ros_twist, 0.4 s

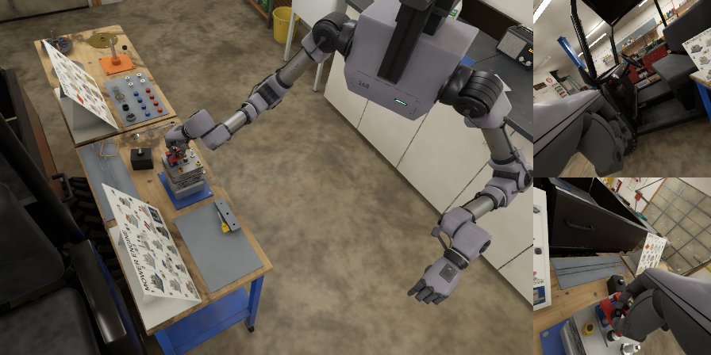R 428 -551 217, -1 0 -100, 12 -99 0, 3, tips 15 33 124, 21 58 125, 5 44 67, -12 41 59, -27 39 54. L 435 359 280, 32 -14 -94, -94 9 -34, 0, tips 21 -44 80, 20 -47 125, 5 -44 74, -11 -40 66, -27 -37 60. Base. Camera 1036 167 1256, -55 -30 -78, -57 81 9

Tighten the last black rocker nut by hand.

right_twist: {linear: {x: -0.002, y: 0.002, z: 0.002}, angular: {x: -0.01, y: -0.01, z: -0.31}}
right_gripper: {position: 0.000}
right_thumb: {thumb_x: 0.001, thumb_y: 0.021, thumb_z: -0.006}
right_index: {index_x: -0.002, index_y: -0.019, index_z: -0.006}
right_middle: {middle_x: 0.000, middle_y: 0.000, middle_z: -0.003}
right_ring: {ring_x: 0.000, ring_y: 0.002, ring_z: -0.006}
right_little: {little_x: 0.001, little_y: 0.000, little_z: -0.005}
left_twist: {linear: {x: 0.000, y: 0.000, z: 0.000}, angular: {x: 0.00, y: 0.00, z: 0.00}}
left_gripper: {position: 0.000}
left_thumb: {thumb_x: 0.000, thumb_y: 0.000, thumb_z: 0.000}
left_index: {index_x: 0.000, index_y: 0.000, index_z: 0.000}
left_middle: {middle_x: 0.000, middle_y: 0.000, middle_z: 0.000}
left_ring: {ring_x: 0.000, ring_y: 0.000, ring_z: 0.000}
left_little: {little_x: 0.000, little_y: 0.000, little_z: 0.000}
cmd_vel: {linear: {x: 0.000, y: 0.000}, angular: {z: 0.000}}
